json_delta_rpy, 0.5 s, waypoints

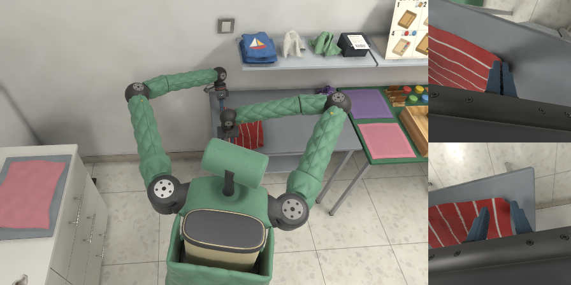R 551 37 772, 1 -4 -100, -22 98 -4, 37. L 812 98 758, -40 -17 -90, 88 20 -43, 2. Base. Camera -488 7 2120, 61 6 -79, 14 -99 3

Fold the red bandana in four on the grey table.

{"right": {"position": {"x": 1.2, "y": 2.5, "z": -24.0}}, "left": {"grip": 0.03}}
